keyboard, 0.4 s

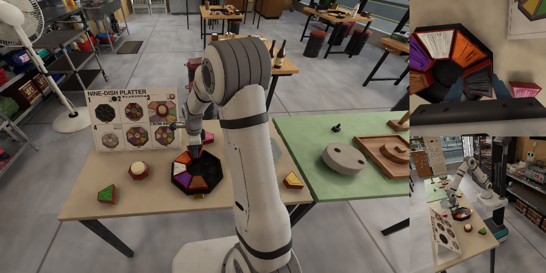R -44 618 534, 0 100 0, -10 0 100, 55. Base. Camera 1486, 0 70 71, 100 0 0

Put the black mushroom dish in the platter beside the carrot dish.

> f14 x10
